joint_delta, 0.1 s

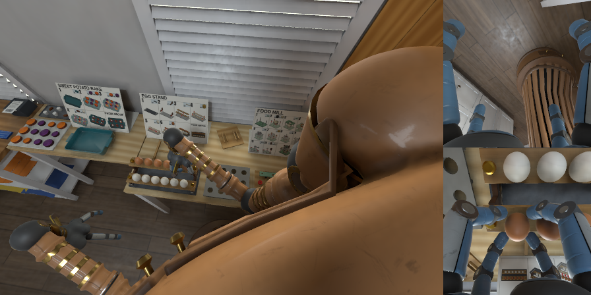R joints 10 3 -30 109 2 -112 17, 519 -92 125, 0 0 -100, 100 6 0, 51, tips 0 -35 179, 35 0 179, 0 35 179, -35 0 179. L joints -3 -6 27 119 3 -113 127, 435 418 131, 0 0 -100, 86 -50 0, 195, tips 0 110 179, 110 0 179, 0 -110 179, -110 0 179. Torso joints 562. Base. Camera 90 -36 990, 42 -28 -86, -56 -83 0

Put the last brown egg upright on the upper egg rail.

R591503405499507501507499t500500500i500500500m500500500r500500500 L500500500499500501500500 B500500500
